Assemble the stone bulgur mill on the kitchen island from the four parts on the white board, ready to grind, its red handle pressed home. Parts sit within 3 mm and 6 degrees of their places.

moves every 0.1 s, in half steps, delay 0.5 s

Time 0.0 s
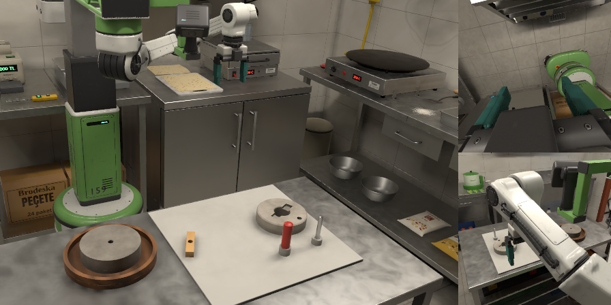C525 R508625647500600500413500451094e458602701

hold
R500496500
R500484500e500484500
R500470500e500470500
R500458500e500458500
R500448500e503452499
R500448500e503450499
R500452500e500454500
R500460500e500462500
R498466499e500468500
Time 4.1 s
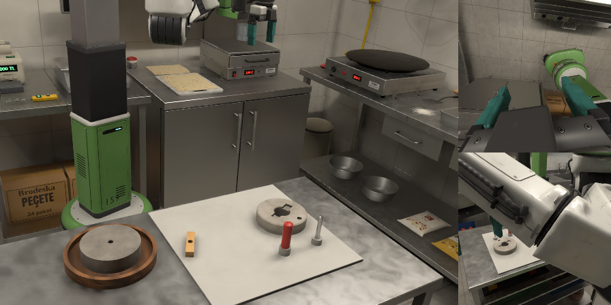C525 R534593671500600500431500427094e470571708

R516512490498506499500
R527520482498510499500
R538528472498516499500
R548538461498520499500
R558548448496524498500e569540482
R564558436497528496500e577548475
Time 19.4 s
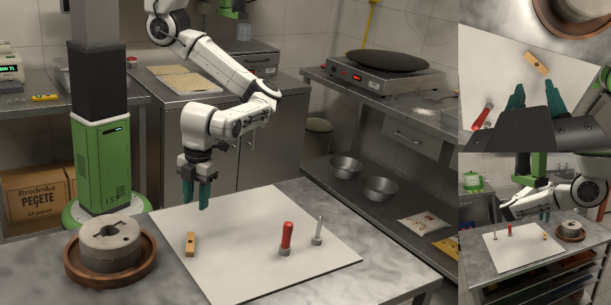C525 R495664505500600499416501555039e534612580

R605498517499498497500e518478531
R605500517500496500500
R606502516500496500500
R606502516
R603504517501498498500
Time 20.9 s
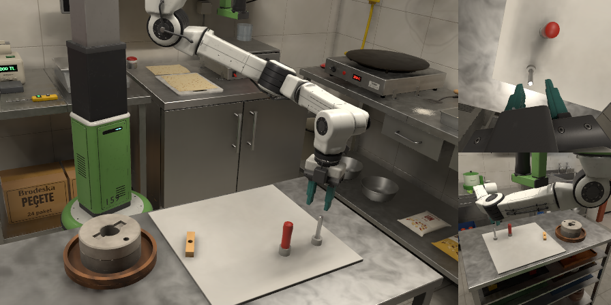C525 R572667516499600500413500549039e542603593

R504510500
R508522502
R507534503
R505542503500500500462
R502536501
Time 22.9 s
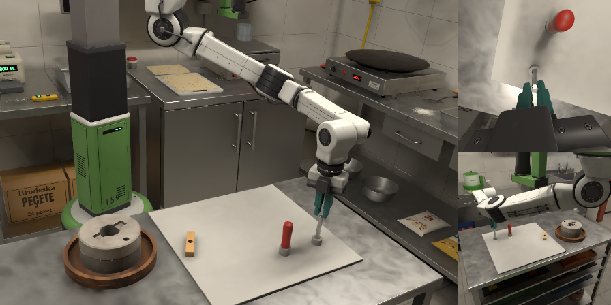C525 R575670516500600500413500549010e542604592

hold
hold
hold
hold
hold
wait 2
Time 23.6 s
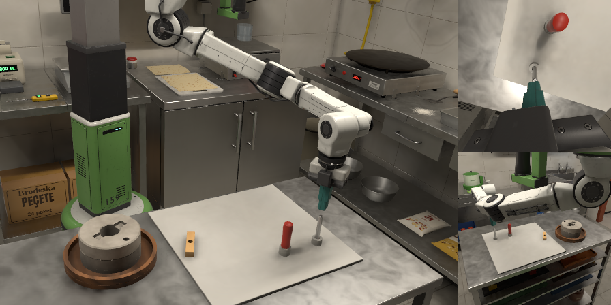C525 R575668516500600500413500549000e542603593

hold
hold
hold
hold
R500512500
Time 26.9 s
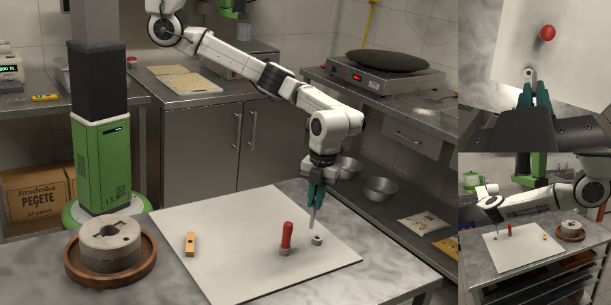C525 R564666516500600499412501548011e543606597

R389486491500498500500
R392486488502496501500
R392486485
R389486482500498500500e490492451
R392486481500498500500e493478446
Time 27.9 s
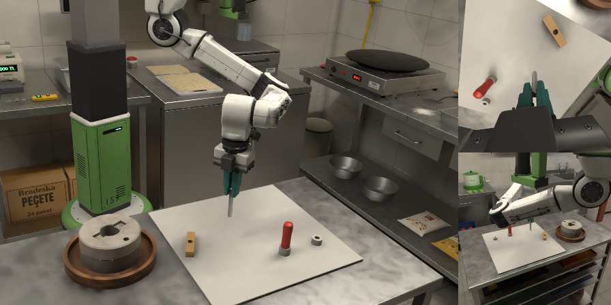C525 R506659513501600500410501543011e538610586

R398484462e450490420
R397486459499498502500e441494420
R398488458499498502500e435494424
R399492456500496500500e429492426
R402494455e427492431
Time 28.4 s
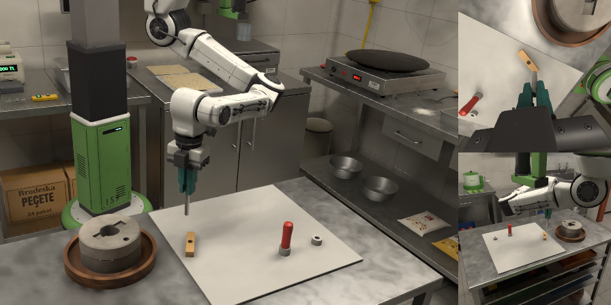C525 R478655505501600500409501541011e529606566

R411498459e430494442
R425504466497498501500e439496455
R457516479
R484524492
R498518499
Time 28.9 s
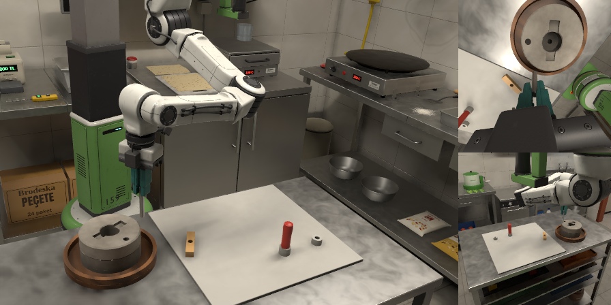C525 R451653494500600501408500538011e511604546

hold
hold
hold
R500516500
R498532499
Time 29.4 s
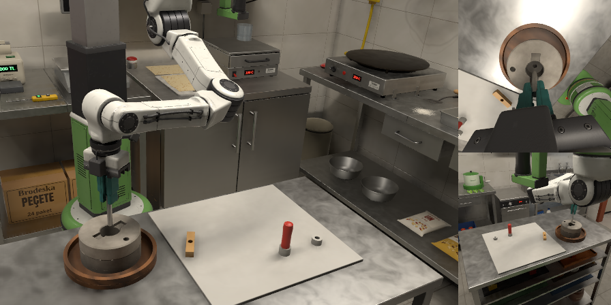C525 R438656488500600500407500537011e502605540

R497542501
R499542502
R500534500
R500526500
R500526500
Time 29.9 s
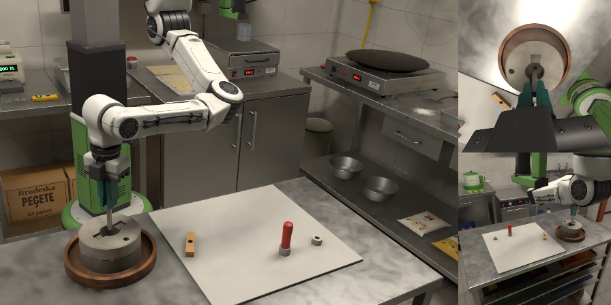C525 R438660488500600500407500537011e501607541

R500530500
R500530500e496508503
R500528500
R500516500
R500506500
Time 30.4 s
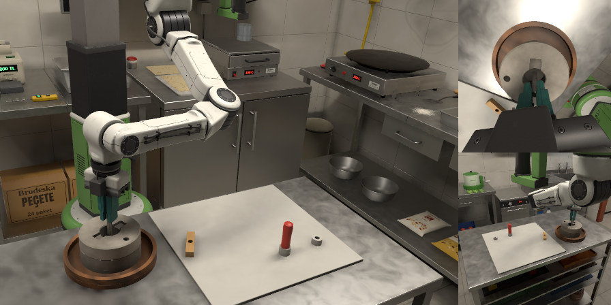C525 R438669488500600500407500537011e500611542

hold
hold
R500500500500500500535
hold
hold
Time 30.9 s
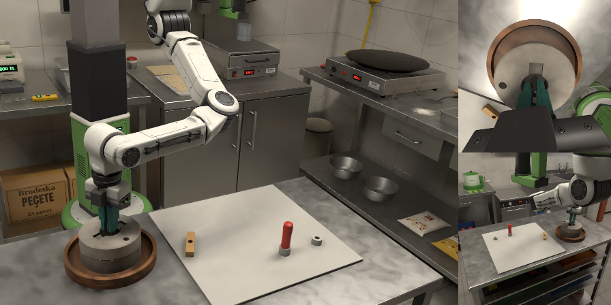C525 R438675488500600500407500537011e500613543

hold
R499498502
hold
R500498500
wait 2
R499484502
R501466503
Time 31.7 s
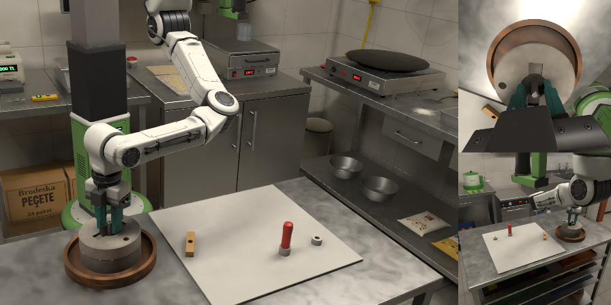C525 R438674488500600500407500537043e500613543

R513450504500496500500
R528450511500492500500
R557476521500484500500
R581504530500476500500e561508549
R593524534502472501500
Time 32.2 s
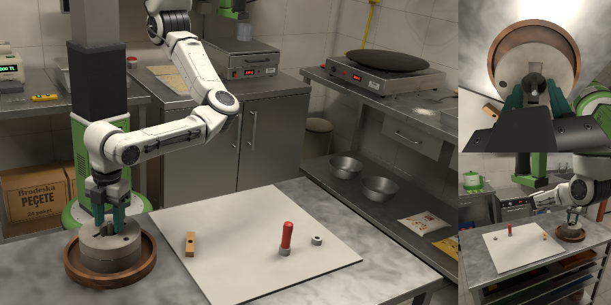C525 R438671488500600500407500537046e500612543

R590532535502474501500
R590536535500474500500
R593536534501474498500
R591538533501474498500e543516567
R589538532500474500500e537514567
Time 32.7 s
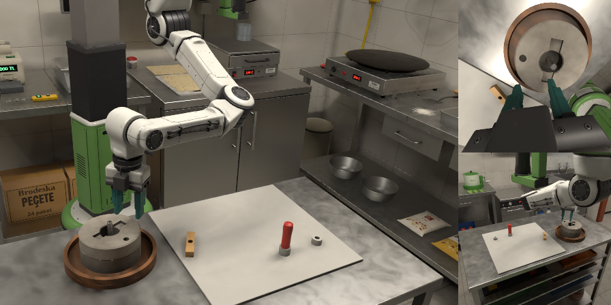C525 R454667494500600500402500521046e513612552

R582540528500478500500e528518562
R568542524500482500500e517518553
R541540516500488500500
R516532508
R501518503
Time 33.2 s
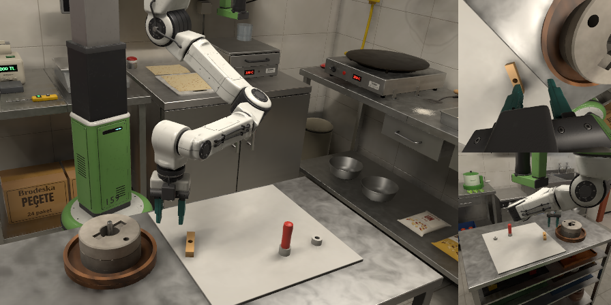C525 R478677503500600500400500497046e525618571

hold
hold
hold
R500504496500502500500
R497512492500506500500
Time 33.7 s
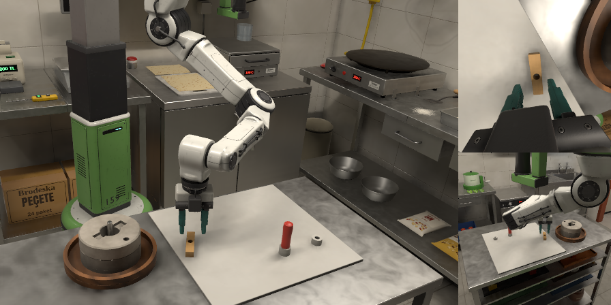C525 R488686506500600500401500488046e527622579

R494524490500510500500
R492532489500512500460
R496530494500508500460
R499522497500504500460
hold
R498504499500500500460
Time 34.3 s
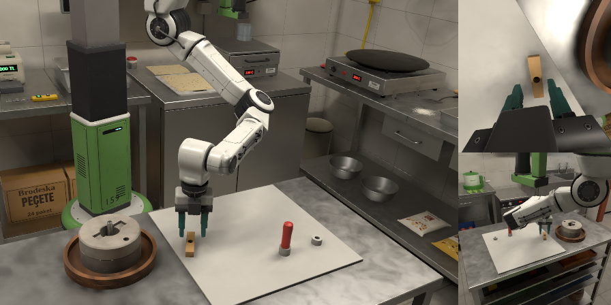C525 R488689505500600500400500492046e526623578

R500500500500500500466
hold
hold
hold
hold
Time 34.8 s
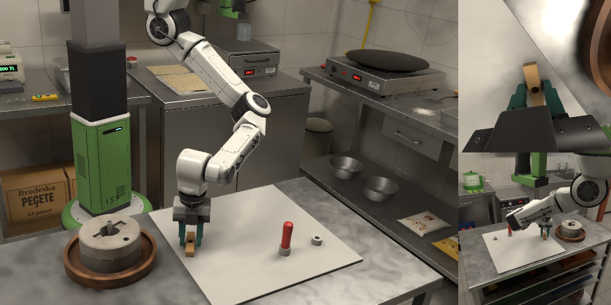C525 R487694504500600500400500496025e524625577

R500488500
R500474500
R500460500
R500452500e514476494
R500458500
R500470500
hold
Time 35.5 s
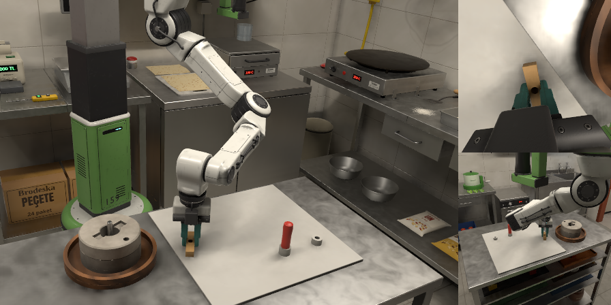C525 R487693504500600500400500496022e525624577

hold
R497500501
hold
R498496499
R491484496500502500500
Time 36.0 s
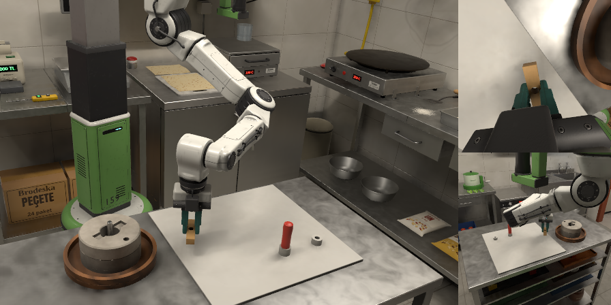C525 R487683504500600500400500496022e527620576

R479470492500508500500
R453460486500518500500
R430456479500526500500
R413456473501532498500
R409456472500536500500e464470427
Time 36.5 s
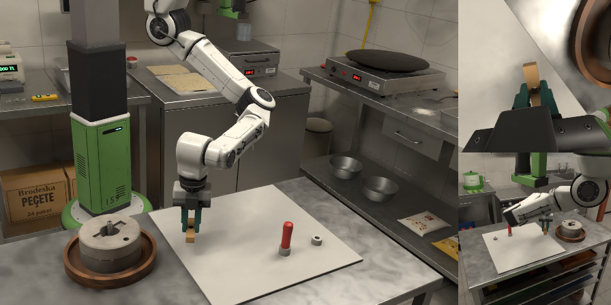C525 R487682504500600500400500496022e527619575

R406460470500538500500e460468427
R404462469500538500500e450472429
R401464470500538500500e445474431
R407468471499536502500e442474436
R417478473499532502500
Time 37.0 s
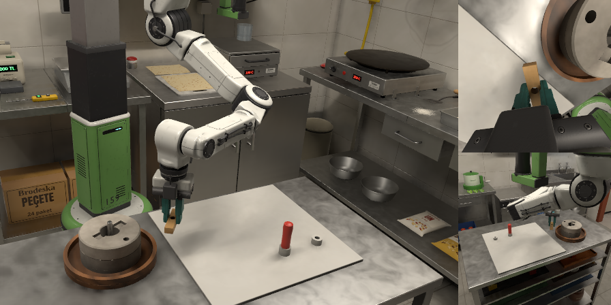C525 R470672499500600500402500518022e521613561

R431490478500526500500
R457510488500516500500
R484524497
R500518500
R500506500
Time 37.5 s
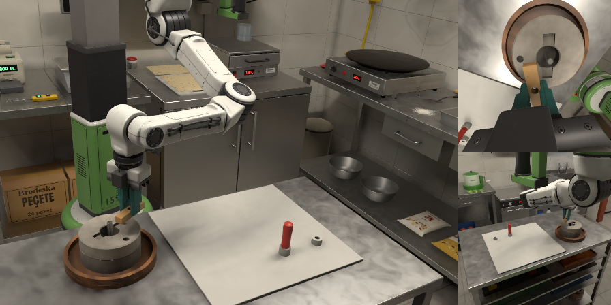C525 R445663491500600500413500550022e506606544

hold
hold
R500506500
R501514498
R501520498
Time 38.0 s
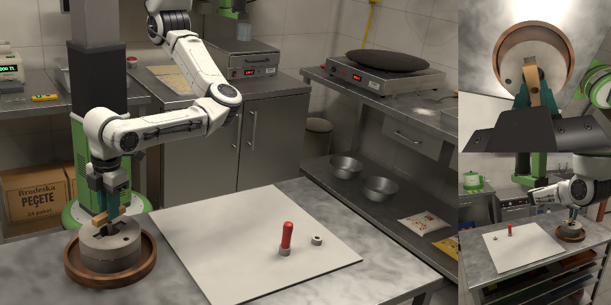C525 R438665489500600501419500558022e501608541

R500522500
R500522500
R501522498
R501514498
hold
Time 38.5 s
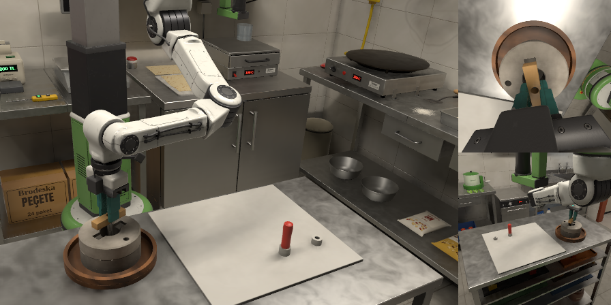C525 R438668488500600501419500558022e501609541

hold
R499504502
R499508502
R499510502
R499510502
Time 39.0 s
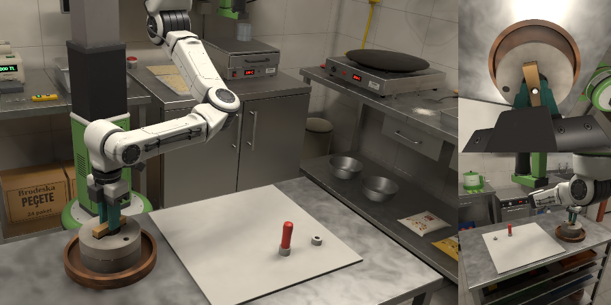C525 R438672488500600500419500558022e500611542

R500510500
R500508500
hold
hold
R499502502500502500523
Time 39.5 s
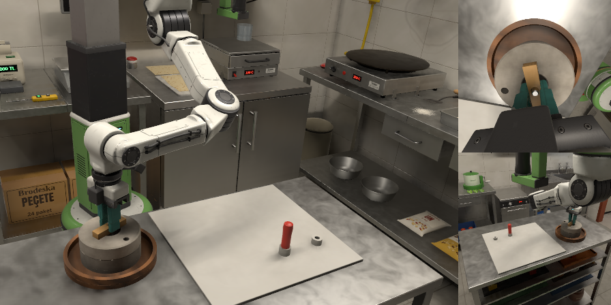C525 R438674488500600500419500558022e500612543

R499500502e503494499
hold
hold
hold
hold
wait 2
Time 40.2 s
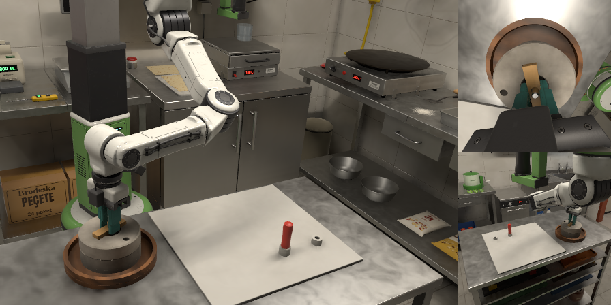C525 R438675488500600500419500559022e500612543

R500482500
R502464501500500500508
R509448500
R525446503
R556458507
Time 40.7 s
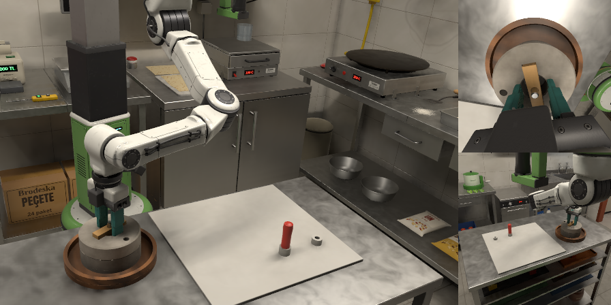C525 R438675489500600500419500559045e500612543

R587476513e562484537
R601488516e570488549
R603492517e565492554
R604496515e561494554
R604496515
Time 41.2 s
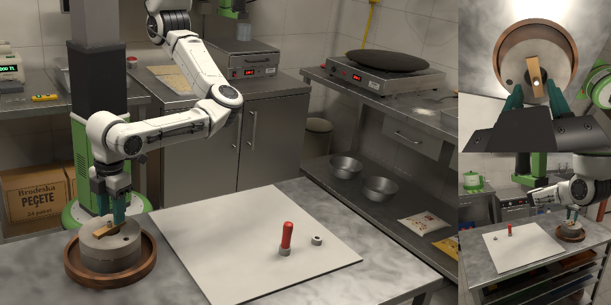C525 R442665489500600500419500559045e506607544

R604496515
R604496515
R604498515
R604498515
R601498516e534486550
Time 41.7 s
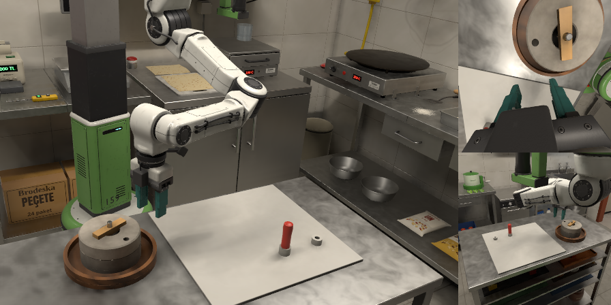C525 R469662492500600500419500559053e523605558

R601498516e531484546
R603498517e527486544
R603500517e524490543
R604500515e521490539
R604502515e517490533
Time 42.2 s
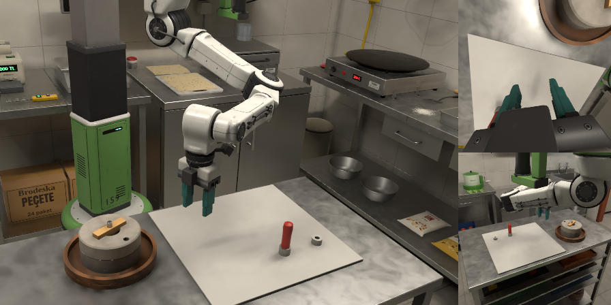C525 R497661496500600500419500559053e534603572

R603502517e515490529
R601502516e511490523
R593506514e507492517
R583512511
R552520507
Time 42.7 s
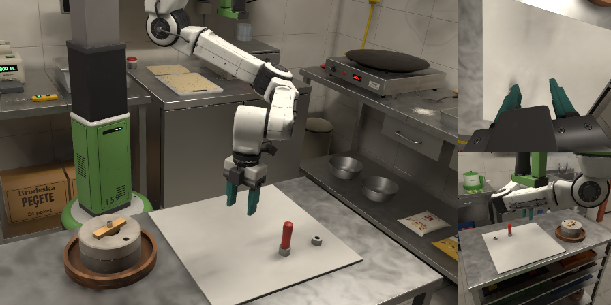C525 R524662500500600500419499559053e540600582

R523522502
R506516501
hold
hold
hold
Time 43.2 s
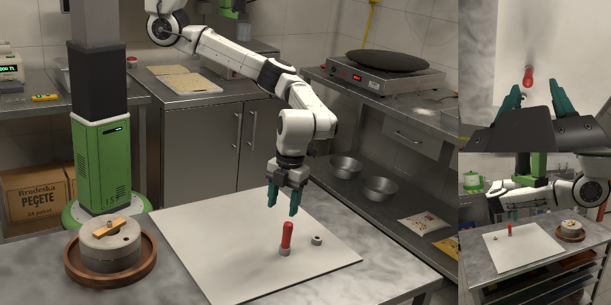C525 R549664503500600501419499559053e541599585

hold
R499512497
R500526496
R499540497
R499548497
R500552500
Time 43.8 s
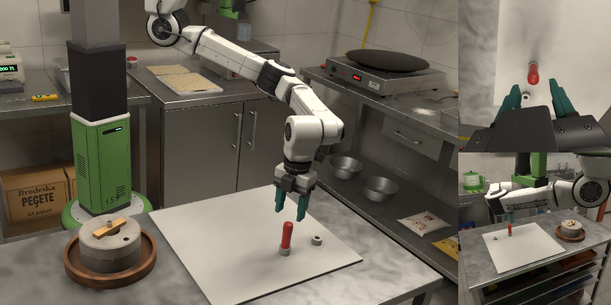C525 R550667504500600500419500559053e541600585

R500552500498500499460
R500540500498500499460
R498528499500500500460
R500514500500498500460
R500504500500500500460
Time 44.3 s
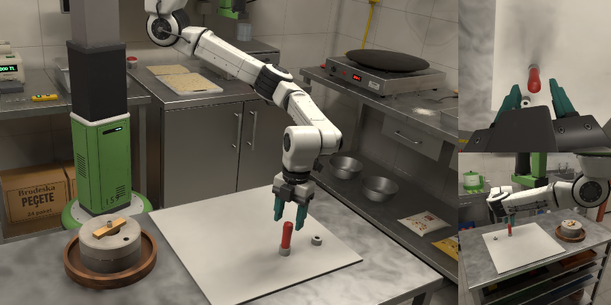C525 R550676503500600501419500559053e538606583

R500498500500500500467e504492500
Re504492500
hold
hold
hold
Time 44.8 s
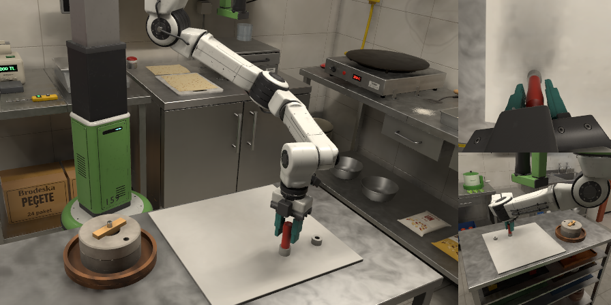C525 R550684503500600500419500558029e537609583

hold
R499486502
R499470502
R500452500
R501444498
R500450500
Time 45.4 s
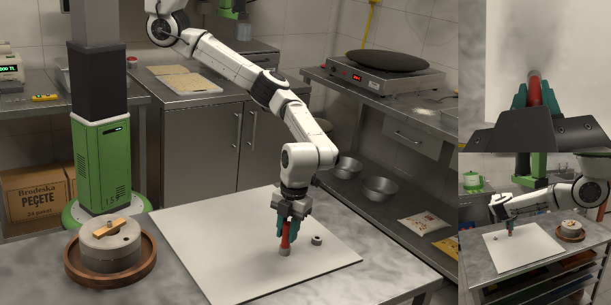C525 R550684503500600500419500559026e537608582

R500464500
R498482499
hold
hold
hold
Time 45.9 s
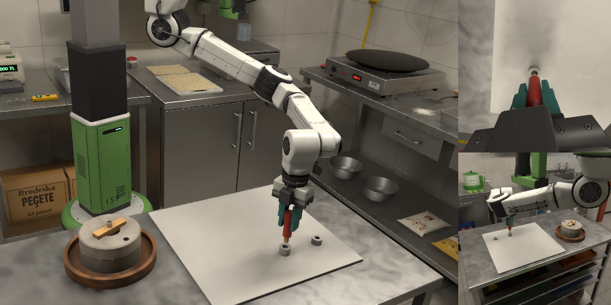C525 R551673503500600500419500559026e540603584

R484498497
R464494492
R436488485e495496491
R417486480e494496484
R405484476e491500478
R398484477e487504472
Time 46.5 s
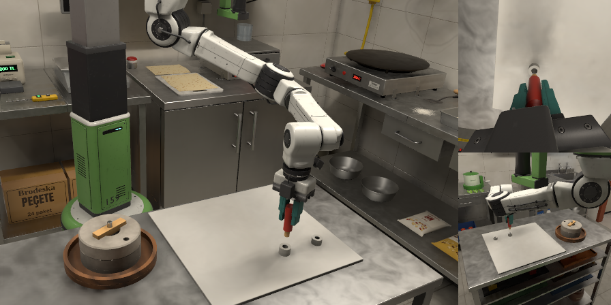C525 R550671503500600500419500558026e540602584

R396482476e484502468
R394482475e481502462
R396482476e478500458
R396482476e475498455
R394482475e471500450
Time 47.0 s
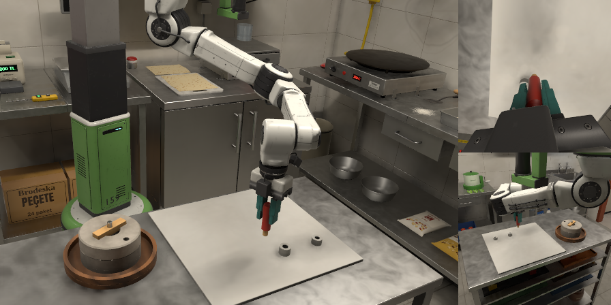C525 R530667498500600500419500559026e538602579

R394480475e466498446
R394482475e462498446
R396484476e458498444
R396486476499500502500e454498444
R397486475e450496443
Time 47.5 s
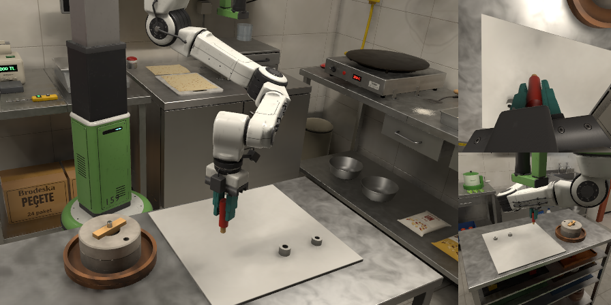C525 R502663492500600500419500559026e531602567

R397488475e444494442
R398492477
R406496479
R422504482
R456514490
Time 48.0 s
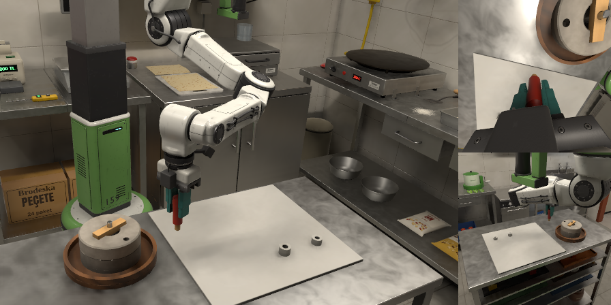C525 R474659486499600500419500558026e519601552

R484524497
R500518500
hold
hold
R500500500
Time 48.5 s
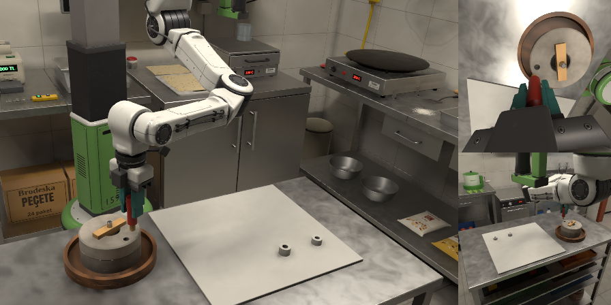C525 R450658480499600500419499559026e506602541

hold
R500502500499500502500
R500506500498500504500
R500512500498500504500
R500516500
R499518502
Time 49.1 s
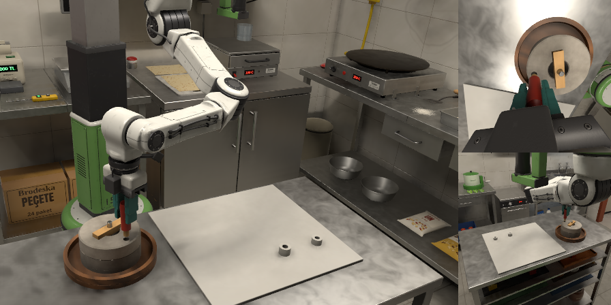C525 R450661480499600500419499559026e505603542

R501520503
R499518502
R499516502
R500514500
R500512500e501498498
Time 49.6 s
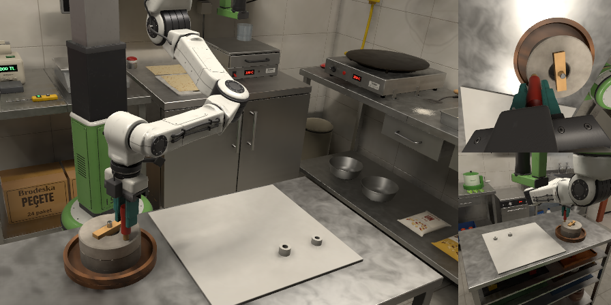C525 R450665480497600499419498559026e506606543

Re501496498
hold
hold
hold
R501498503
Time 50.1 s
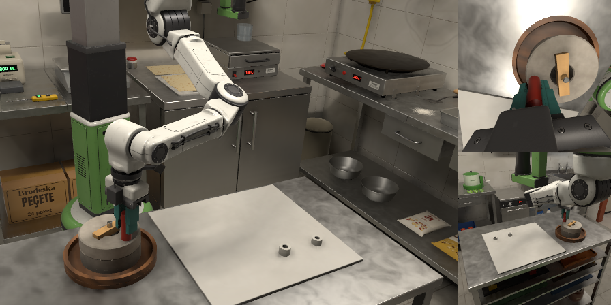C525 R450669480497600499419498559026e505607543

R501494503
hold
hold
hold
R499496502
R499498502500502500534
R499500502
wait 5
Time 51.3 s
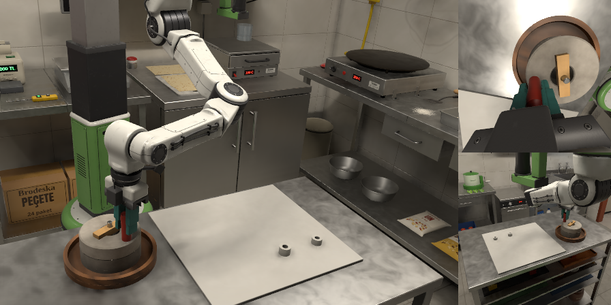C525 R450669480498600499419499558026e505607543

hold
R500496500
R500484500
R500468500
R500446500
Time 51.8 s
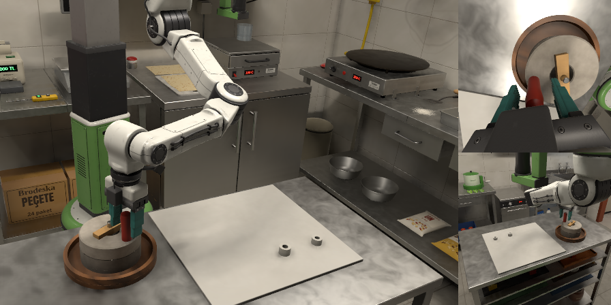C525 R450669480497600499419499559060e505607543

R499428502
R500414509e514456494
R500414522e521456499
R502428547
R505448571
